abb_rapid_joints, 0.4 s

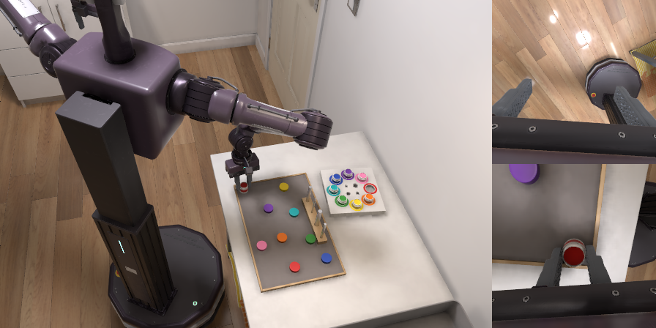R joints 49 75 -100 128 -64 -37 94, 192 -293 38, -12 -11 -99, -70 72 0, 31. L joints -20 124 16 103 -75 29 118, 437 422 342, 0 0 -100, 0 -100 0, 110. Torso joints 819. Base. Camera -688 -643 1302, 59 23 -77, 38 -92 2
T_ROB_R: MoveAbsJ [49.2,74.9,-99.9,128.3,-64.1,-36.8,94.3], vmax, fine, tool0;
T_ROB_R: g_MoveTo 30.6;
T_ROB_L: MoveAbsJ [-20.4,123.9,16.2,103.0,-74.5,28.9,117.9], vmax, fine, tool0;
T_ROB_L: g_MoveTo 110.0;
Set_torso [819.1];
Set_base [0.0,0.0,0.0];

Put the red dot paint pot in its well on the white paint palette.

T_ROB_R: MoveAbsJ [53.3,84.4,-95.6,132.8,-68.9,-30.4,90.4], vmax, fine, tool0;
T_ROB_R: g_MoveTo 21.7;
T_ROB_L: MoveAbsJ [-20.3,123.9,16.2,103.0,-74.6,28.9,117.9], vmax, fine, tool0;
Set_base [-0.1,0.1,0.0];
